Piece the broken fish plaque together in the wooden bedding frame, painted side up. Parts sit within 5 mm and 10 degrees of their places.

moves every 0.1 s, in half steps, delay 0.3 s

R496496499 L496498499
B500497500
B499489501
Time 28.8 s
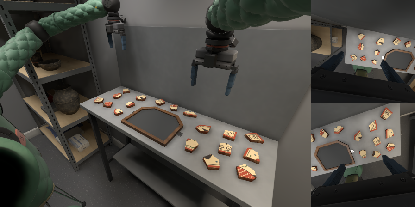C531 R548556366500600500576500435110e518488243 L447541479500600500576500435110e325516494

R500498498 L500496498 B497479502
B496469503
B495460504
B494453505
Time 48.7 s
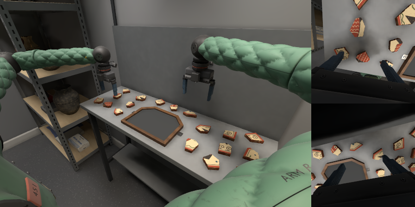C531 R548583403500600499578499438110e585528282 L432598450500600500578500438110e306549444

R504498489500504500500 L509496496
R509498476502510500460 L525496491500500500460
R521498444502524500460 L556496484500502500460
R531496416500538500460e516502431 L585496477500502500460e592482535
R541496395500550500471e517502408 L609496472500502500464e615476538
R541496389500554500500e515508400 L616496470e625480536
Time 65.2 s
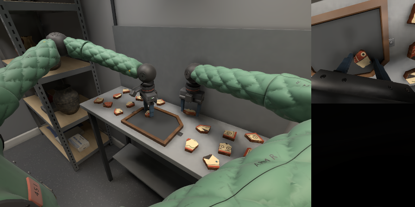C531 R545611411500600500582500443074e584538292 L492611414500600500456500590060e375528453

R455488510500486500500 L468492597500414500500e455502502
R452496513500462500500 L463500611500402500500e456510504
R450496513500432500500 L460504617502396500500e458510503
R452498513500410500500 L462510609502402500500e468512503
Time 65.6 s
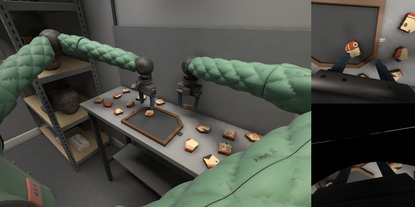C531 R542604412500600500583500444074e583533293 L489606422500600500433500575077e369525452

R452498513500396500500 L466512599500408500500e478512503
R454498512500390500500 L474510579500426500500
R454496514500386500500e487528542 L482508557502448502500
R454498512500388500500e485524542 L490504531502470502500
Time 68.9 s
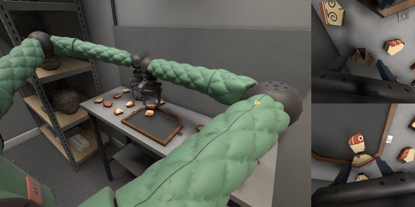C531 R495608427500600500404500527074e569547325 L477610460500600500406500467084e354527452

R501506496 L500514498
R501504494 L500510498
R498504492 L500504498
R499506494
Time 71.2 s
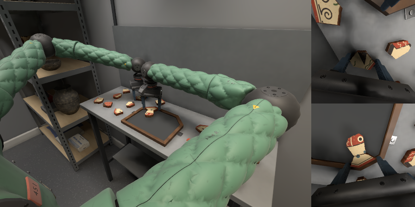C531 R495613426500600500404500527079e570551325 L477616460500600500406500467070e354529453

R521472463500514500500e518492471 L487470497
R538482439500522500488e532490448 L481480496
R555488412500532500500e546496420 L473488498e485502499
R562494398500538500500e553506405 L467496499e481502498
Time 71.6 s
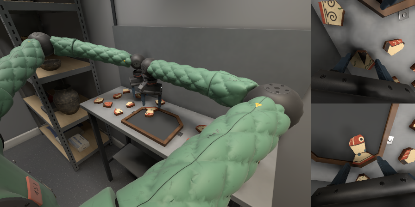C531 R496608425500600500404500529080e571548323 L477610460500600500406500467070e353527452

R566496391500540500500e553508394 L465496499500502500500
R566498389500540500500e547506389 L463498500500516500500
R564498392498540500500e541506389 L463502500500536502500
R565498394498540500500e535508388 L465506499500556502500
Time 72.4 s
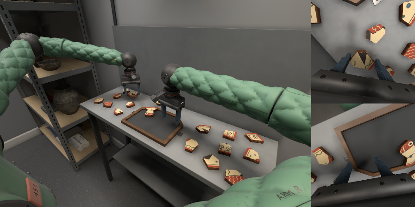C531 R520606385500600500431500573068e589546280 L463609461500600500400500491070e339529451

R566504391498542500500 L496498499500516500500
R562510398498540500500
R559514403498536500500e493522385
R546514420500528498500e490516408 L500498498500500500500
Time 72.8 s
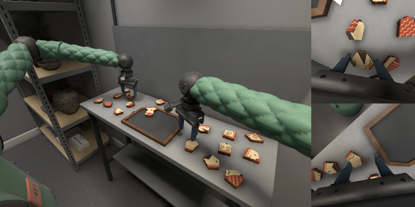C531 R532606365500600501453499588068e594548250 L459610461500600500405500531070e334533451

R533508444500520498500e492516436
R517506468498512500500e496512470
R508502488498506500500e499504496
R502498498
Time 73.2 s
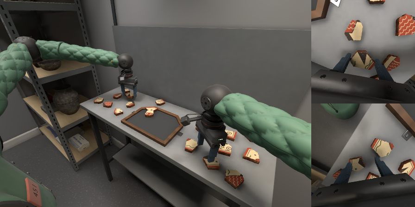C531 R545608343500600500480500598068e592553224 L459610461500600500406500535070e334533451

L498496500
hold
hold
L498496498
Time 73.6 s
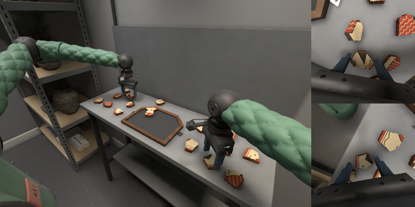C531 R549610338500600500488500599068e591554219 L459610461500600500406500535070e335533451

hold
hold
R496498501 L496498501
hold
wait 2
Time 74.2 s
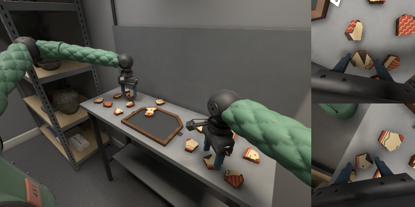C531 R549610337500600500488500599068e591554219 L459610461500600500406500535070e335533451

R498500498 L498500498
R498504498 L498504500
R498510498 L498510500
R498512500 L498514498
R498514500 L498514498
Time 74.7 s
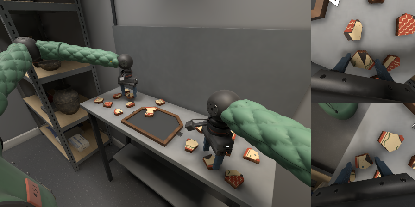C531 R549610338500600500488500599068e591554219 L459611461500600500406500535070e334533451

R500512498 L498512498
R500508498 L498508498e513502503
R498504498 L500506498e513500503
L500502498
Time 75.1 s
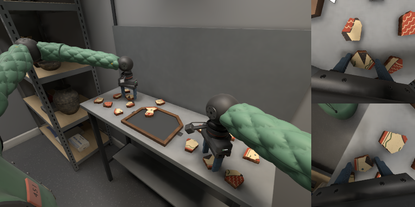C531 R549614338500600499488500599068e591555219 L459614461500600500406500535070e335534451

hold
L498498500
hold
hold
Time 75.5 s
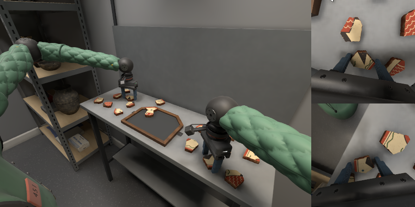C531 R549615338500600500488500599068e592556219 L459616461500600500406500535070e335534451

R500498500500500500460 L498500498500502500510
R500498500500500500460 L498500498500502500506
R498496498500500500460 L498500498500500500500
R498496498500500500490
R498496498500500500490 L500494498
R498488498502500500490 L498488498
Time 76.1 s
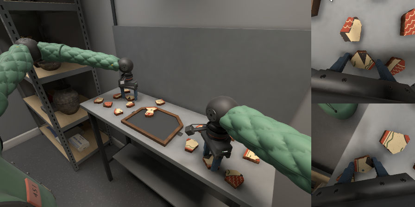C531 R549615338500600500488500599054e592556219 L459616461500600500407500536080e335534451

R498476498 L498478498
R498458500 L498464498
R497448503498506500500 L493454495500498500500
R487454517498526500500e505474534 L472460486500492500500
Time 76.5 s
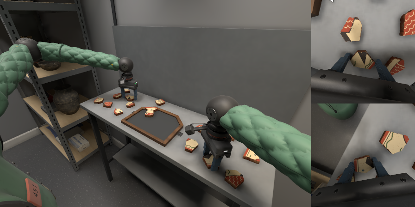C531 R549614338500600500488500599054e591556219 L459615461500600500407500536076e335534451

R479466535500548498500 L451472472500484500491
R469480554500570498500 L427490459500476500500e439504483
R461490564500588500500 L412500452500470500500e424512478
R458496569500596500500 L409508450500468500500e421520476
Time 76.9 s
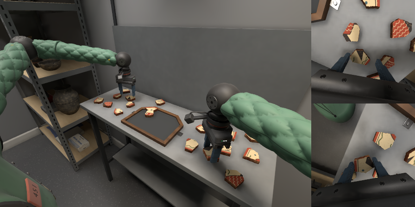C531 R547605340500600500501500600054e592552221 L455607459500600500405500532076e331532450

R458498571502600500500 L415512449500470500500e423526476
R458498571502600500500 L427514455498474500500e440526478
R460496568500598500500 L450508468498482500500
R462498568500598500500e492484596 L469504480500488500500
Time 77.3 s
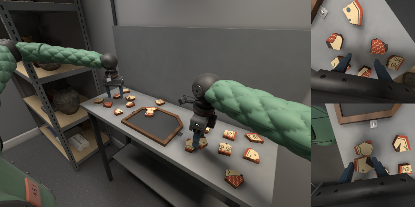C531 R539603354500600499562500579054e593547238 L438608449500600500401500510067e314534445

R462498570502600500500e488478593 L483502489
R460496572502604500500e484476594 L492498493
R459496573502606500500e482480594
R458498571502602500500e479484591
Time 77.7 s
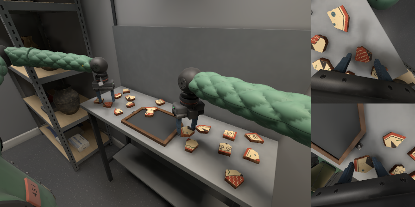C531 R532603368500600499597500526054e593543258 L428610444501600500400501499067e302539440

R458498571502604500500e475486591
R460498568502602500500e472484586
R459498573502606502500e468482587
R457502573502608500500e464486590
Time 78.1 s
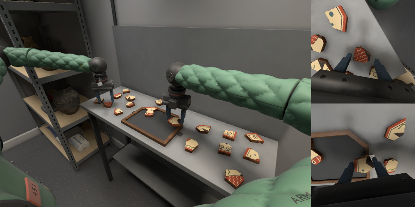C531 R522603386501600499582499443054e588537277 L427610443501600500400501498067e301539440

R457506573502606500500e462488588
R462512568502598500500e461490582
R468512558502584500500e464498571
R476508540502560500500e474502551
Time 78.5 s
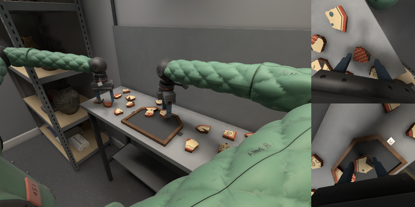C531 R513604403500600499516499401054e582532295 L427610443500600500400500498067e301539440

R486504521502538500500e483506534
R493500508502518502500e492504518
Re496508511
R502496498500502500500
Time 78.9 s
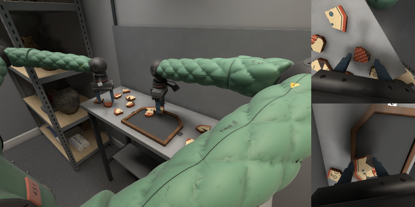C531 R507607413501600499465499406054e575530309 L427610443500600500400500498067e301539440

hold
hold
hold
hold
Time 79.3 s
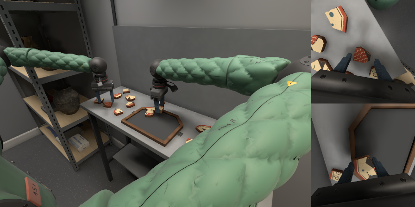C531 R506607415500600500457500410054e574529310 L427610443500600500400500498067e301539440

hold
R501496496 L503496495
R503496495
hold
L502496498
hold
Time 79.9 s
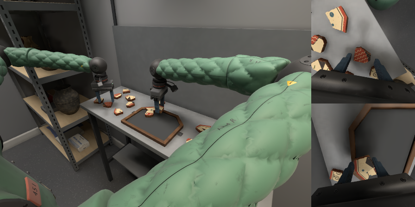C531 R506607415500600500457500410054e574529310 L427610443501600500400501498067e301539440

hold
R499498496 L499500496
R497500497 L499504496
R497502497 L500510498
R500504498 L502514498
R500506498 L502516498
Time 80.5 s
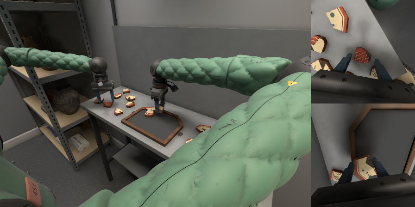C531 R506607415500600500457500410054e574529310 L427610443501600500400501498067e302539440

R500506498 L502516498
R500504498 L500510498
R498504498 L499504496
R497504497 L499500496
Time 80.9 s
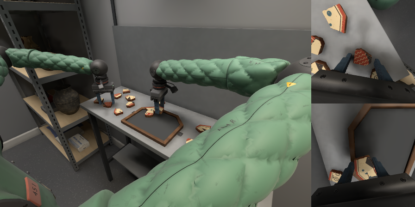C531 R506609415500600500457500410054e574530310 L427614443500600500400500498067e302540441

R499506496
R500508498
R500508500
R500504500
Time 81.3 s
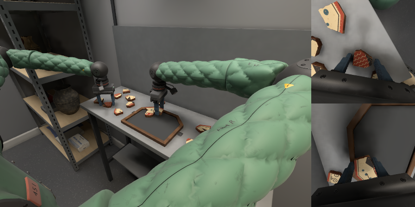C531 R506611415500600500457500410054e574531311 L427616443501600500400501498067e302541441

R498502498 L500498498
hold
hold
R500500498500502500510 L502496498500500500460
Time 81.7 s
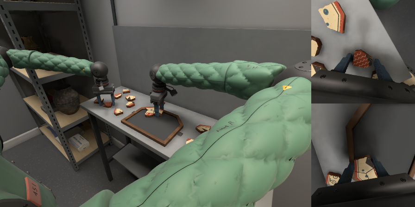C531 R506613415500600500457500410054e574532311 L427616443501600500400501498067e302541441

R500500498500502500506 L502496498500500500460
R502500498500500500500 L500496498500500500460
hold
L500496498500500500490
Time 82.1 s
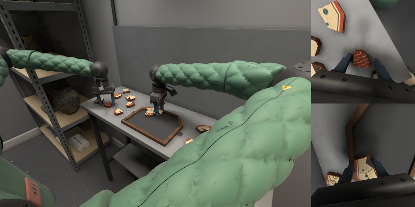C531 R505613415500600500457500410054e574532312 L427616443501600500400501498067e302541441

L502496498500500500490
L502496498500500500490
R500492498 L499490496
R500486498 L499478496
R501474496 L501462496
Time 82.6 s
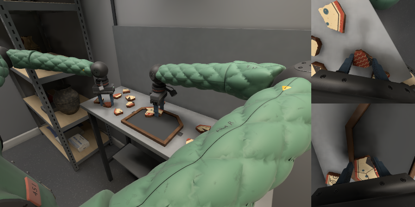C531 R505613415500600500457500410060e574532312 L427616443501600500400501498053e302541441

R505466493 L503448495500502502500e511480502
R519466482e505488485 L518450490500518502500e526474509
R539474465500498500509e517494464 L537462480500540500500e545472517
R566486445500496500500e533506437 L560478466500566500500e569472526
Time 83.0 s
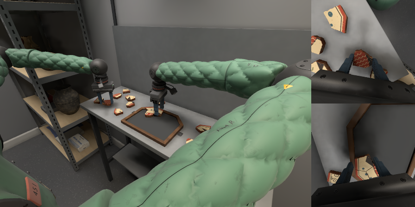C531 R506610415500600500457500410060e574531311 L428611443501600500400501498053e302540440

R587494428500494500500e542514413 L578488456500588500500e589472534
R599496417500494500500e546516400 L590496452500600500500e604476535
R598496415500496500500e541518397 L592498451500600498500e605482532
R598496415500496500500e535520396 L590496452500600498500e609488529
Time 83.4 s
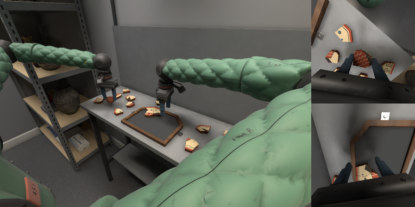C531 R513606408500600500458500409070e578529301 L435604439500600500403500526053e310534443

R597496417500494500500e529522397 L587496450500600498500e610492525
R599498417498494500500e524524396 L589496450500602498500e611496523
R598498415498494500500e521526397 L590498452500602498500e614500518
R599498417500496498500e515526400 L590498452500600500500e612504515
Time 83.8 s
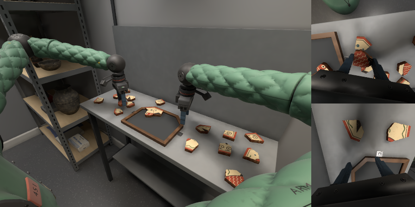C531 R537606388500600500462500407069e587532277 L456604428500600500455500589053e331529449

R599498417500496498500e509528400 L590498452500602500500e615508512
R600500415500496500500e505528403 L590500452500604498500e614510506
R597504417500494500500e501528410 L588504454500602498500
R592510423e499530418 L584510455500598498500
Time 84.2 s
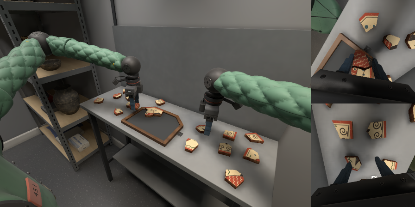C531 R559606370500600500466500406069e592536252 L476604417499600500530500595053e354527452

R583514429498496498500e497532431 L575514459500588498500
R562512446498496498500e496522456 L557512469500568498500
R539506465 L537506480500546498500
R520500481 L518502490500526498500
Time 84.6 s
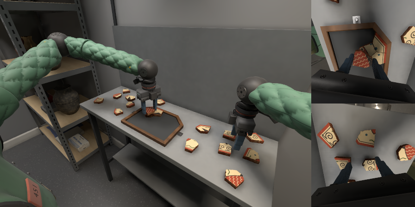C531 R580608353500600501469500405069e592542229 L495606407500600500587500550053e377529453

hold
L500496498502502500500
L498496498
L498498498500500500500
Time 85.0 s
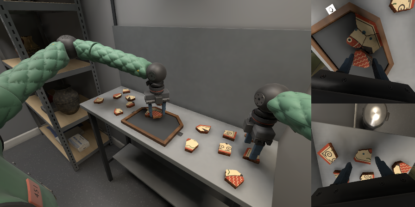C531 R588610346500600500471500404069e590546220 L503608403500600500597500523053e387532452

hold
R498496498
hold
R496496501 L496496501
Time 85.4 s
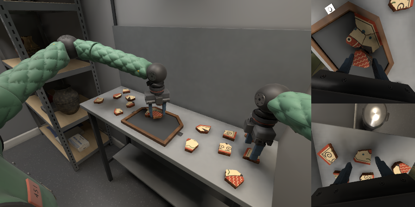C531 R588610346500600500471500404069e590546220 L503608403500600500598500522053e388532452

R494496501 L494496501
R494496501
L496498501
hold
hold
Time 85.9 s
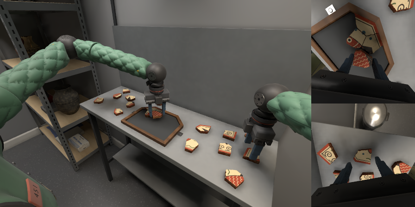C531 R588610346500600500471500404069e590546220 L503608403500600500598500522053e387532452

R498500500 L498498498
R498504500
R498508498 L498502498
R498510498 L498504498
R498512498 L498506498
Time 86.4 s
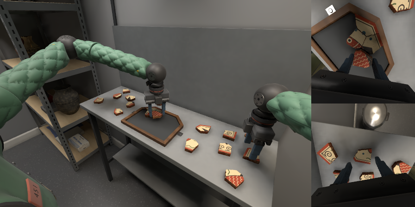C531 R588610346500600500471500404069e590546220 L503608404500600500598500522053e387532452

R498510500 L496506499
R498508500 L496506501
L497504503
R496500499 L497506503
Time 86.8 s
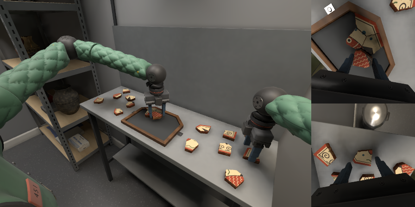C531 R588613346500600500471500404069e591547220 L503609403500600500598500522053e388533452

L496508501
L498508500
R498496500 L498508500
hold
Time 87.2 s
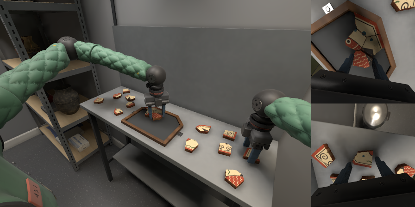C531 R588615346500600500471500404069e591547220 L502611404500600500598500522053e387534453

L496502501
hold
hold
hold
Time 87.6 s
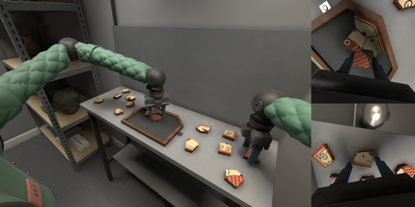C531 R587615346500600500471500404069e591548220 L502614404500600500598500522053e388535453

R498496500500498500460 L498500498500500500510
R498496500500498500460 L498500498500500500506
R498496498500500500460
R498496498500502500460
R498496498500500500490
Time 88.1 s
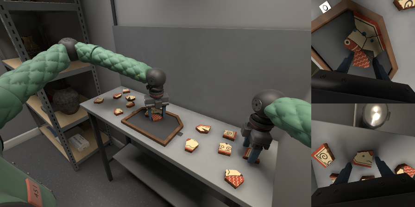C531 R587615346500600500471500404069e591548220 L502614404500600500598500522059e388535453

R498496500500500500490
R498492500502500500490 L498492500
R498482500 L498486500
R496466499 L496476501
R494450499e500482516 L496464501
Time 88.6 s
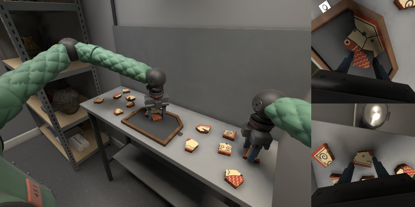C531 R588615346500600500471499404055e591548220 L502614404500600500598500522059e388535453

R483448508 L486464511500496500500
R464458522 L470470529500488500500
R440474542498498498500 L446482553500476500513e442496507
R415486560 L426490573500468500500e416500508
